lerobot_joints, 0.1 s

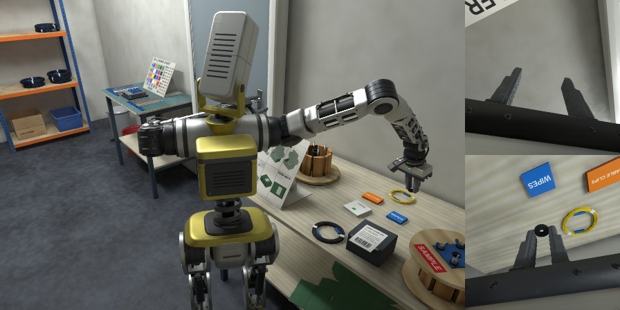R joints 42 134 -105 91 131 -32 7, 7 -703 937, 8 -23 -97, 94 33 -1, 20. L joints 73 10 -79 114 3 -43 34, 406 -205 1170, 50 -86 0, 71 41 57, 62. Torso joints 436. Base. Camera -932 86 1620, 88 -11 -46, -13 -99 -2
{"right_j1.pos": 42.2, "right_j2.pos": 134.0, "right_j3.pos": -104.5, "right_j4.pos": 91.1, "right_j5.pos": 131.3, "right_j6.pos": -31.9, "right_j7.pos": 6.8, "right_grip.pos": 18, "left_j1.pos": 72.5, "left_j2.pos": 9.9, "left_j3.pos": -78.8, "left_j4.pos": 113.8, "left_j5.pos": 2.7, "left_j6.pos": -42.6, "left_j7.pos": 34.2, "left_grip.pos": 57, "t1.pos": 435.9, "forward.pos": 0.0, "left.pos": 0.0, "turn_left.pos": 0.0}

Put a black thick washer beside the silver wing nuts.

{"right_j1.pos": 36.3, "right_j2.pos": 134.2, "right_j3.pos": -97.9, "right_j4.pos": 94.6, "right_j5.pos": 129.9, "right_j6.pos": -31.9, "right_j7.pos": 13.7, "right_grip.pos": 0, "left_j1.pos": 72.5, "left_j2.pos": 10.0, "left_j3.pos": -78.8, "left_j4.pos": 113.8, "left_j5.pos": 2.6, "left_j6.pos": -42.6, "left_j7.pos": 34.2, "left_grip.pos": 57, "t1.pos": 436.7, "forward.pos": 0.0, "left.pos": 0.0, "turn_left.pos": 0.0}
